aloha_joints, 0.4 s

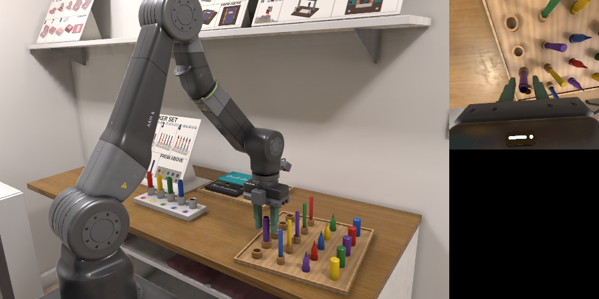R joints 9 38 100 0 43 -9, 474 -133 69, 0 0 -100, 0 -100 0, 36. Torso joints 480. Base. Camera -267 -615 529, 74 61 -27, 63 -78 -4
[0.161, 0.656, 1.742, 0.000, 0.743, -0.164, 0.33, 0.480, 0.000, 0.000, 0.000]

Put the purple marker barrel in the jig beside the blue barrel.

[0.159, 0.657, 1.745, 0.000, 0.741, -0.162, 0.27, 0.480, 0.000, 0.000, 0.000]
